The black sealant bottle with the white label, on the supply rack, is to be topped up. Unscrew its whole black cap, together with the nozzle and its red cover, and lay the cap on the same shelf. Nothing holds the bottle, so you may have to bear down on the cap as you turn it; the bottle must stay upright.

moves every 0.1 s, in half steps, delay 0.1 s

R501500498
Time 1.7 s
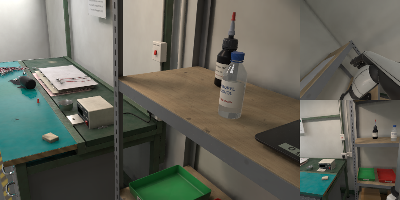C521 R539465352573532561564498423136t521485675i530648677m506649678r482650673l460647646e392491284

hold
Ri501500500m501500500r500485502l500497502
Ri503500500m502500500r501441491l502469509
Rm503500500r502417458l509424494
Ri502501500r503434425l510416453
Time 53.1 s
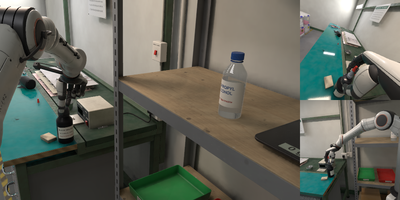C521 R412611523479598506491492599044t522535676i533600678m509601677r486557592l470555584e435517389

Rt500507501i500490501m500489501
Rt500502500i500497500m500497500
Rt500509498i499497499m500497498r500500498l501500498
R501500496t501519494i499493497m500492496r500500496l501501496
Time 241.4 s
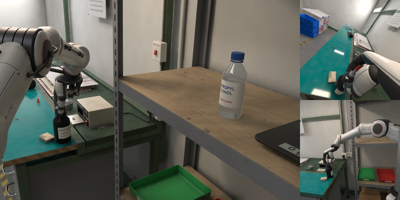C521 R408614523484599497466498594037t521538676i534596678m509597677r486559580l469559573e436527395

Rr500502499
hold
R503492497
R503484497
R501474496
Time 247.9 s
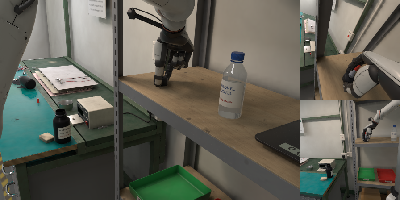C521 R510564475485599507530498595037t521538676i534596677m509597677r486561579l469559572e460486350

R498502499
R498500499t500518496i499491498m499489497
Rt500506499i500497499m500496499
Rt500499500i500501500m500501500
R500500497t500499500i500502500
Rt500499500i500502500m500502500
Rt500498500i500502500m500502500
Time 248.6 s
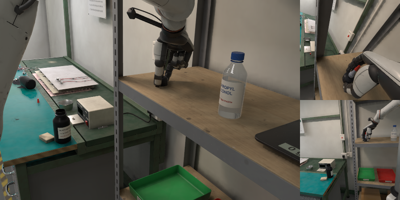C521 R510564475485599507530498595042t521536676i534598678m509599677r486561579l469559572e460486350

Rt500494500i500506500m500506500r500499502l500499502
Rt500486500i500511500m500513500l500499504
Rt500479500i500514500m500519500r500497508l500498504
Rt500480500m500512500r500498505l502496505
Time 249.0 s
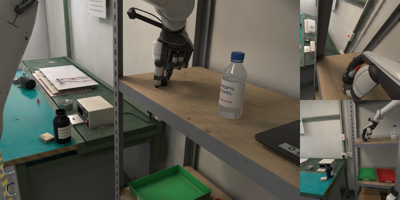C521 R510563475485599507530498595073t521520676i534612678m509616678r486558585l469557577e460486351

Rt500485500m500503500r500496506l502498505
Rt500491500m500497500r500498505l501500503
Rt500496500l500500503
Rt500499500r500500503l500500503
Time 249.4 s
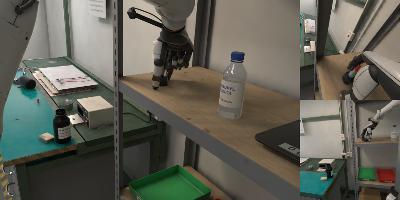C521 R510564475485599507530498595083t521510676i534614678m509615678r486556591l470556581e460486351

Rt500501500r500501502
Rt500503501r500501502l501500502
Rt500504501
R500496497t500505501r500501501l500500501
R504476495504500501500t500506500
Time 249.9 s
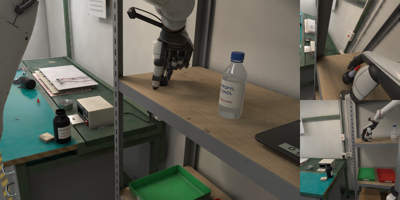C521 R510563475485599507530498595081t521512677i534614678m509615678r486557593l470555584e460486351

R509450492509500505500t500506500
R510424485515500507500t500503500
R509412479519500505500
R502408473525500505500
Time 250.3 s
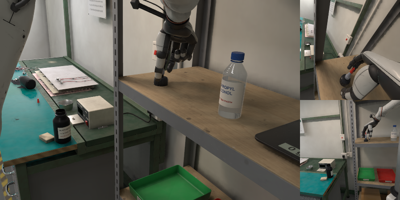C521 R512549473482597517531490595075t522518677i534614678m509615678r486557594l470555585e459483345

R490412465526498506500
R475426456524492512500
R458448450520486519500
R444476451515478523500t500504499i500498500m500498500r500500499l501500499
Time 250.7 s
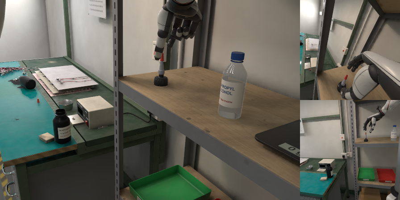C521 R508534466475591532528476593075t522518677i534614678m509615678r486557594l470555585e453478333

R435500456508474525500t500501500i500500501m500499501r499500500l501500500
R427518466501472524500
R418528474498472522500i499500500r500500501
R413534483497474519500i500499500
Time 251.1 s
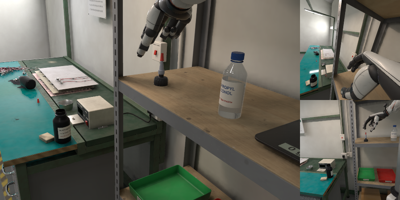C521 R492534458455584530515474595073t522519677i534614678m509614678r485557594l470555585e451477331

R408540489496476515500
R409544497495478512500
R411544504495480509500t500501500m500499500
R413546508496482507500
